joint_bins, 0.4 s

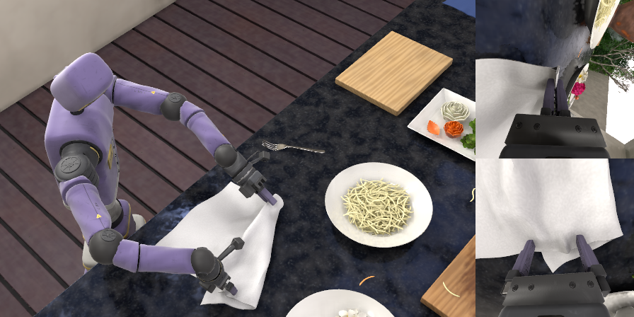R joints 100 71 -114 75 -70 62 -53, 392 -363 22, 19 21 -96, 77 -64 1, 68. L joints 83 -5 -95 50 53 -30 128, 534 -140 67, 65 -49 -58, 46 -35 82, 2. Torso joints 396. Camera 503 -1168 1440, -3 66 -75, 100 -3 -6

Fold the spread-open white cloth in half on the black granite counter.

122 120 129 111 134 127 118 179 128 128 128 128 128 128 128 3 128
